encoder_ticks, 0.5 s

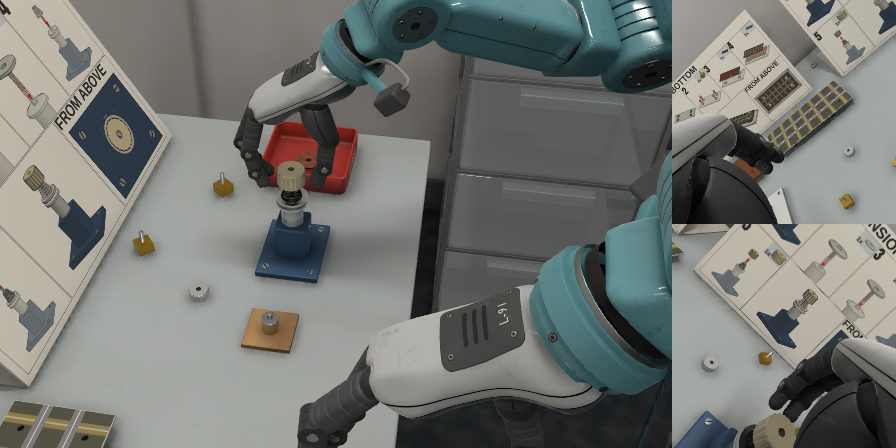R joints 22 26 -19 106 14 -80 28, 511 -256 117, -1 -1 -100, 100 -8 -1, 39, tips 16 20 124, 24 74 126, 6 74 125. L joints 16 0 -23 139 -11 -115 16, 387 135 228, 0 0 -100, -100 0 0, 96, tips 15 12 123, 21 -106 124, 4 -106 125. Torso joints 367. Base. Camera 427 378 614, 4 -75 -66, -100 -7 1
2304,2342,1826,3249,2202,1138,2372,39,16,20,124,24,74,126,6,74,125,2236,2043,1792,3632,1925,736,2227,96,15,12,123,21,-106,124,4,-106,125,367,0,0,2048

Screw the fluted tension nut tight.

2457,2473,1749,3002,2842,1224,1539,39,15,19,124,24,74,126,6,74,125,2234,2044,1792,3630,1925,739,2227,96,15,12,123,21,-106,124,4,-106,125,367,0,0,2048
